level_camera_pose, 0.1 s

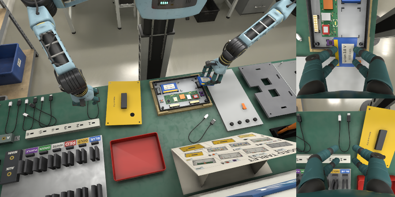R -235 689 397, -6 97 24, 98 0 21, 31, tips 19 -24 131, 19 24 131, -19 24 131, -19 -24 131. L 353 750 579, -27 96 -6, -21 0 98, 36, tips 19 25 131, 19 -27 131, -19 -27 131, -19 25 131. Base. Camera 1631, 4 86 51, 100 -5 0
R441672349494597524598500521031t500500500i500500500m500500500r500500500 L588687395473596494479500598036t500500500i500500500m500500500r500500500 B500500500

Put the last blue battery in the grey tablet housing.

R441672349495597524598500521031 L578687394484599496479500598021t500478492i500533486m500533486r500468486
